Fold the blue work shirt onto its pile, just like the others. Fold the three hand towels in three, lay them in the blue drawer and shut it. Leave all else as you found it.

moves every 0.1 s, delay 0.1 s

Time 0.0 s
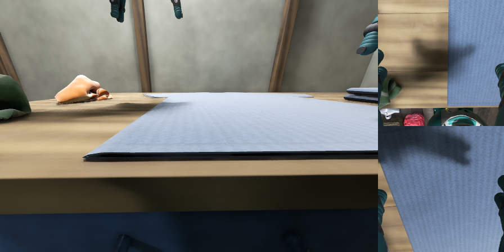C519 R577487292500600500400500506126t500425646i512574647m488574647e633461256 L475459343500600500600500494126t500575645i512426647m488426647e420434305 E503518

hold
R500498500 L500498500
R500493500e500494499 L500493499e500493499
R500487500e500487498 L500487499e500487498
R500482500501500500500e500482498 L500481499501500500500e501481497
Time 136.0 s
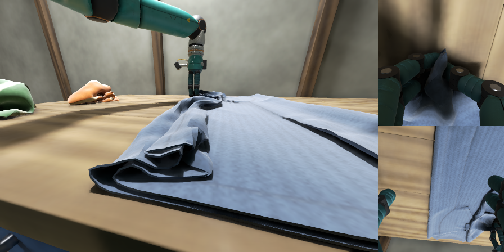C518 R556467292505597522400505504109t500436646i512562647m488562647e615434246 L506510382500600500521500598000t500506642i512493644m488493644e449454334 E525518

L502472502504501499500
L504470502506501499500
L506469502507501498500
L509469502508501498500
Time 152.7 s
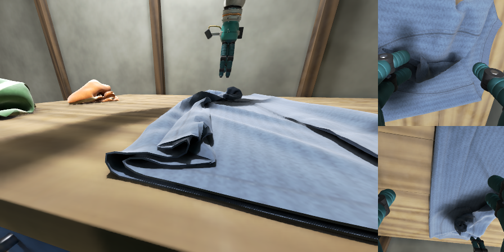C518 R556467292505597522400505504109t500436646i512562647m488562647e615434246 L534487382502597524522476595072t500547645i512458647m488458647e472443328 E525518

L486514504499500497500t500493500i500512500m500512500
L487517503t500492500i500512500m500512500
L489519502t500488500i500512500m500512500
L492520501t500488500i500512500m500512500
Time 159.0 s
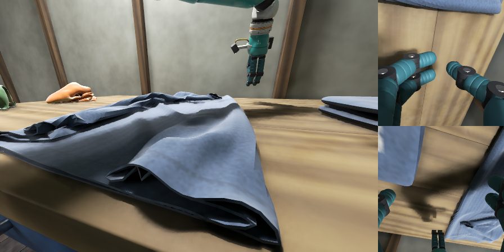C517 R549467297503597523400505494109t500436646i512562647m488562647e613434257 L554494379513590541509458590012t500515645i512486647m488486647e481449320 E519517

hold
hold
hold
hold
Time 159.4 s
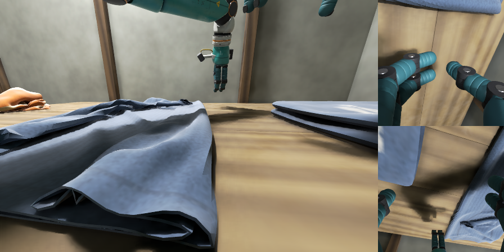C515 R537468304500597523402505479109t500436646i512562647m488562647e606435275 L529495386506590543495458590012t500515645i512486647m488486647e466450316 E510515

hold
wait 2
R498501499499504500500t500501500 L495497499499500500500t500501500i500498500m500499500
R495502497498509501500t500503500i500498500m500498500 L490495499498501501500t500504500i500496500m500496500
R491503495498513502500t500506500i500497500 L484492500497502501500
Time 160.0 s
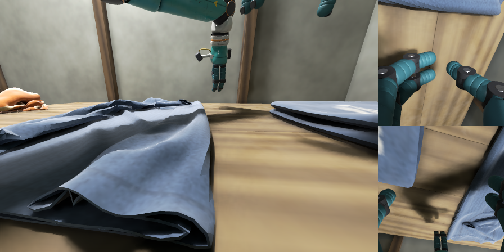C515 R536468304500598522402504483109t500436646i512562647m488562647e606435275 L527494386506591542495458591013t500515645i512486647m488486647e465450316 E510515

R490504493498516502500t500503500i500498500 L481492499496502501500t500504500i500496500m500496500
R489505493497517502500t500504501i500497501m500497501 L479492499496501501500t500503500i500497500m500497500
R489505493497517502500t500513501i500490501m500490501 L478493500496501501500t500504500i500496500m500496500
R489506493496517502500t500502500i500497500m500497500 L478494500496502501500
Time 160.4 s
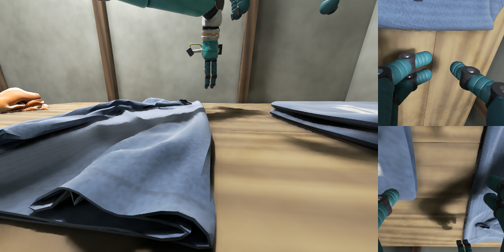C515 R532470301502598518400501507101t500441646i512559647m488560648e602433278 L519490385505593537498463593022t500520645i512481647m488481647e459448317 E510515

R489507492496518502500t500500499i500498499m500499499 L478495500496502502500t500504500i500496500m500496500
R488507492497518502500t500496499i500501499m500501499 L478496500496502502500t500503500i500496500m500496500
R488508492497517502500t500508500i500493500m500493500 L477496500496502501500t500504500i500496500m500496500
R488508492497517502500t500501500i500499500m500500499e491495503 L477497500496502501500i500496500m500496500
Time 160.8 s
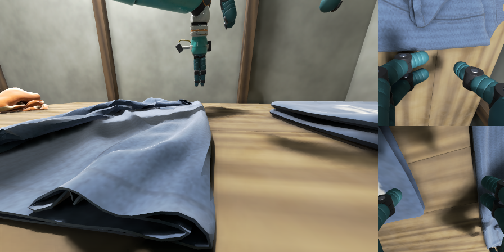C515 R527473298503599513405499530094t500444646i512555647m488556647e597432280 L510488385504595532501468595029t500524645i512478647m488478647e453446318 E510515

R488508492497517502500t500510500i500491500m500492500e491495502 L478498500496501501500t500504500i500496500m500496500
R488509491497517502500t500499499i500500499m500499499e491497503 L478499500496501501500m500496500
R488509492497518502500t500504500i500496500m500495500 L476499501496502502500t500504500i500496500m500496500
R488508492497518502500t500498500i500501500m500499500 L477499502496502502500t500504500m500496500
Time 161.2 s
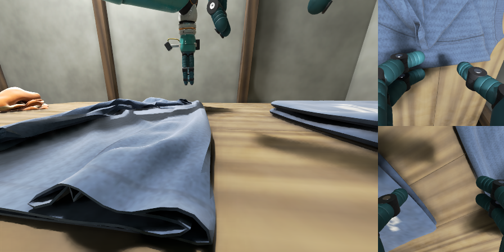C515 R521477294503600507418499557082t500450646i512549647m488550647e593430282 L499487385503597525504475597039t500528645i512473647m488473647e446446318 E510515

R488509491497517502500t500502500i500495500m500496500 L476500503495502501500t500504500i500496500
R488510491497517502500t500509500i500490500m500491500 L476499503496502501500t500504500i500496500m500497500
R487510491497517502500t500501500i500498500m500498500 L475499502496501501500t500504500i500496500m500496500
R487510491498518502500t500507500i500496500m500495500 L474501502496501501500i500496500m500496500
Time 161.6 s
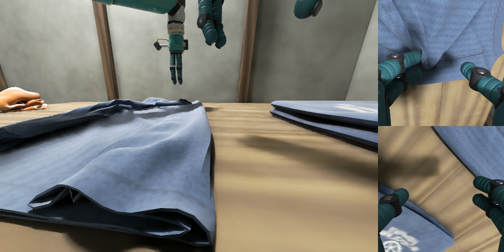C515 R516481290502600502436500577072t500455646i512543647m488545647e590429284 L488487386502598519508481598047t500533645i512469647m488469647e441446318 E510515

R486510490499518501500t500497500i500503500m500502500 L471502503495500501500t500503500i500496500m500496500
R484510488499517501500 L469503504495500501500t500503500i500496500m500496500
R482511488500518501500t500498500i500502500m500501500e484492503 L466504505496500501500t500504500i500496500m500496500
R481512488500518500500e481491503 L465507505496500500500t500504500m500496500
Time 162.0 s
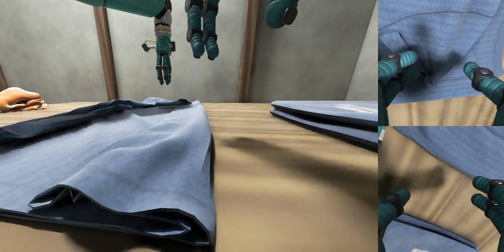C515 R509486285500600500459500591074t500453646i512545647m488545647e584428285 L475488388501599512508488599055t500536645i512464647m488464647e437446318 E510515

R482513487500518500500t500500499 L466508504496500500500t500504500i500497500m500496500
R484515488500518500500t500504500i500497500m500497500 L468511505495500501500t500504500i500497500
R485515490500518500500t500502500i500498500m500498500 L472511505495500501500t500504500i500496500m500496500
R488517492500518501500t500505500i500496500m500496500 L478513503496500501500i500496500
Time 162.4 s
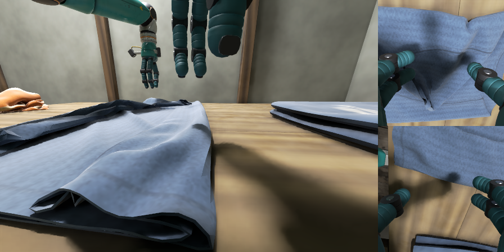C515 R501492280501600500486500599072t500455646i512544647m488544647e576426287 L461492390501600505508495600063t500541645i512461647m488461647e433449318 E510515

R491519494500516501500t500500499i500499500m500499500 L484516502496500501500t500503500m500497500
R496525497500512500500t500499500 L492522502
R500529499500507500500i500501500m500501500 L498528501499500500500t500501500
R501527500e497510505 L499528500
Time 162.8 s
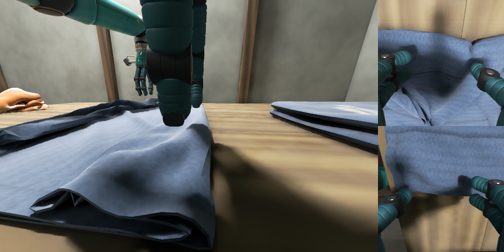C515 R498502278501600500507500600069t500456645i512542647m488542647e570427289 L455501390500600500509500600069t500544645i512458647m488458647e434453319 E510515

R500521500 L500523500
R500511500 L501512500500500500500
Li500499500
hold
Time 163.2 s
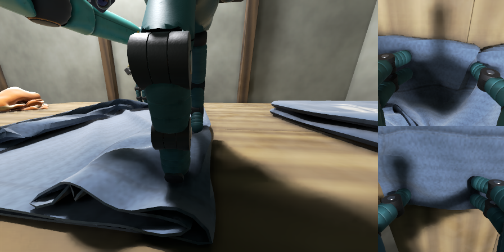C515 R498509278500600500508500600070t500455646i512543647m488543647e569430291 L455508390500600500508500600069t500544645i512458647m488457647e431457320 E510515

L500501500
hold
L500500500
R500501500m500501500 L500500500
R500502500 L500502500
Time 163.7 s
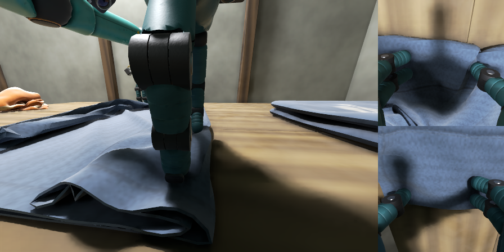C515 R498509278500600500508500600070t500455646i512543647m488543647e569430291 L455508390500600500508500600070t500544645i512457647m488457647e431457320 E510515

R500503500 L500503500
R500503500 L500503500
R500503500 L500503500
R500503500 L500504500
